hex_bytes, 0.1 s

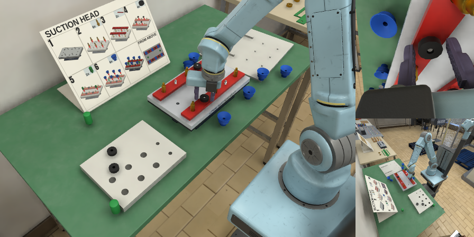R 105 661 707, 0 100 0, -99 0 17, 39. Base. Camera 769, 0 73 68, 100 0 0

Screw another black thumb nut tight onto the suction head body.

7D680A8017FF7FE599848800800800
